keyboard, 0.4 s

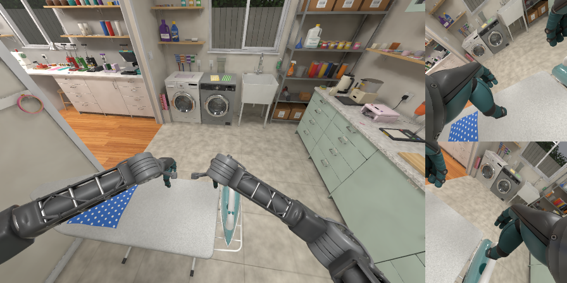R 12 523 358, 0 100 0, 1 0 100, 64, tips 15 8 124, 21 87 126, 4 86 125, -12 87 122. L -180 522 361, 0 100 0, -3 0 -100, 63, tips 15 -8 124, 21 -86 125, 4 -86 125, -12 -86 121. Base. Head -6 41. Camera 1665, 0 66 75, 100 0 0

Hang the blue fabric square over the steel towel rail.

B 7 33 0.0
